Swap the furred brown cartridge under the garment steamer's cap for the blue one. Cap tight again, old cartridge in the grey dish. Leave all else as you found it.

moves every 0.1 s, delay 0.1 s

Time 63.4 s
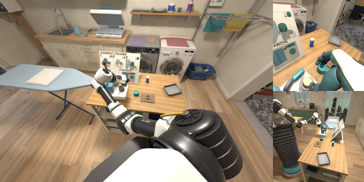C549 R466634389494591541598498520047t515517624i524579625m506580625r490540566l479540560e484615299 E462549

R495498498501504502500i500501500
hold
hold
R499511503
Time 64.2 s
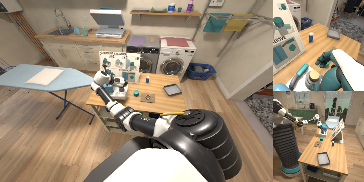C549 R464643392494591542599500515046t515516624i524578625m506578625r490541566l479540560e484614302 E462549

R500504500t500505500i500495500m500496500
Rt500504500i500495500m500496500
Rt500504500i500495500m500496500
Rt500504500i500495500m500496500
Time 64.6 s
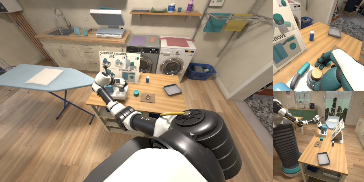C549 R464645393493591542599500515034t515522624i524571625m506572625r490541566l479540560e484614302 E462549

Rt500504500i500495500m500496500
Rt499504500i500495500m500496500
Rt499504500i500495500m500496500
Rt500501500i500499500m501500500
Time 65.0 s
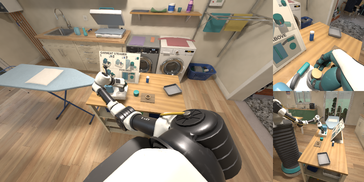C549 R464645393493591542599500515026t515526625i524566626m506567625r490541566l479540560e484614302 E462549

R500497498t501510498i499495499m500497499r500500498l500500499
Rt502519494i498491497m500493497r500500497l500500497
Rt503525491i498487495m499490496r500500497
Rt503523492i498486495r500500497l501500497
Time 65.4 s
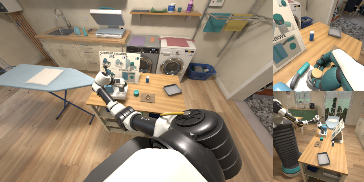C549 R464645393493591542599500515021t515529624i524566626m506563623r490540564l479540557e484614302 E462549

Rt503524492i498484495m499492497r500500497
R501490499t503523492r500500497l501501498
R501477499r500500497l500500498
R500466499t503524492m500493498l500500498
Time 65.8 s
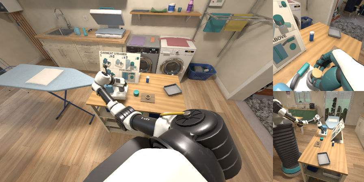C549 R465641393493591542599500515020t515529624i524565626m505563623r490540560l479540554e484613302 E462549

R500462498r500501497l500500498
R506464498
R518468499500502500500
R535480501500503500500t504524492m500492497r500501498l500501499
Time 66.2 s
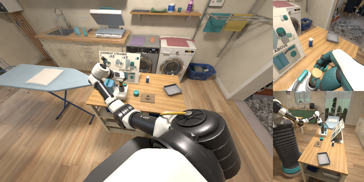C549 R468626393493591542599501514020t514529624i524565626m506563624r490541558l479540552e484611304 E462549

R551493502500504499500
R561501502500505499500
R564503502500505500500r499501499l500501499
R563503502500505500500
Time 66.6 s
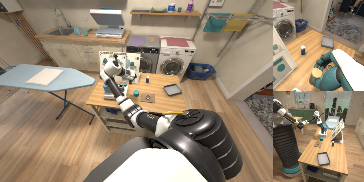C549 R492626394496591542600501508020t514529624i524565626m506563624r490542556l478541551e499619307 E462549

R563503502500505499500
R562503502500505499500
R562503502500506500500
R564503502500506500500
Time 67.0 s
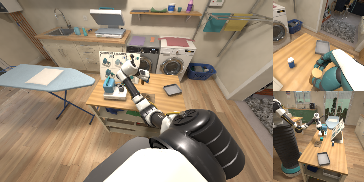C549 R519628395499591542600500501020t514529624i524565626m506563624r490543556l478542551e523623310 E462549

R563503503500505500500t505523492i497484495r500501500
R563503502500505499500
R561503502500505499500
R557507502500504500500
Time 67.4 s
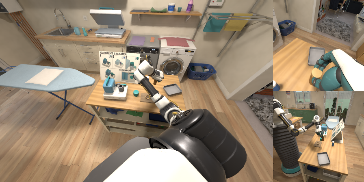C549 R546631396503591542600500493020t515529624i523565626m506563624r490543556l478542551e552619311 E462549

R554513502500503500500
R548520501500503500500
R541527501
R533528501
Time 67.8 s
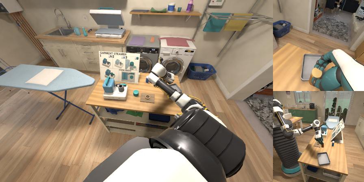C549 R567640397504591542599500489020t515529624i523565626m506563624r490543556l478542551e575607308 E462549

R524524500
R515516500
R506506499
Rt503520493i499485495m500493497
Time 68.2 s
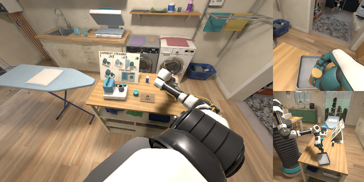C549 R574648397504591542599500489020t515529624i523565626m506563624r490543556l478542551e579605305 E462549

Rt503516495i499488496m500495498
hold
hold
hold
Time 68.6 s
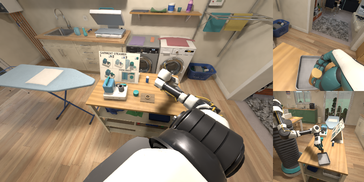C549 R574648397504591542599500489020t515528624i523565625m507563624r490543556l478542551e579605305 E462549

R498499501
hold
hold
hold
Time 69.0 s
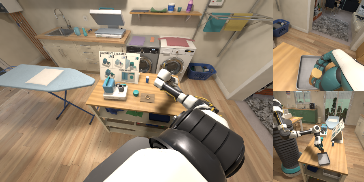C549 R574648397504591542599500489020t515528624i523565625m507563624r490543556l478542551e578606305 E462549

R510500500498500499500
R521504501497500499500
R521511501497500499500
R514516500497500499500
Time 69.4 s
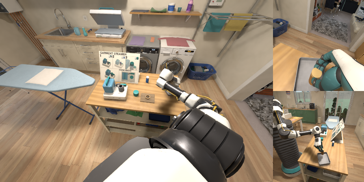C549 R581651398505592539599499489020t515528624i523565625m507563624r490543556l478542551e581603306 E462549

R506517499
R501515499
R499509499
R499504499
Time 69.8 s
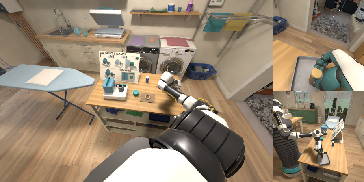C549 R583658398506593537599498489020t515528624i523565625m507563624r490543556l478542551e577608305 E462549

hold
hold
hold
R499499499t501508498i499494498m500498499
R499499499500498499500t501500500i500499500m500499500
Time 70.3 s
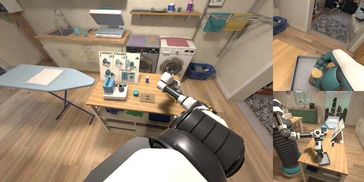C549 R583658398506593537599498489021t515528624i523565625m507563624r490543556l478542551e577608304 E462549

R499498499500497499500t500498500i500502500m500502500
R499496499500498499500t500496500i500504500m500504500
R499483498500500500500t500491500i500511500m500512501r500499502l500499501
R494469499500500499500t500486500i500515500m500516501r501496504l501497503
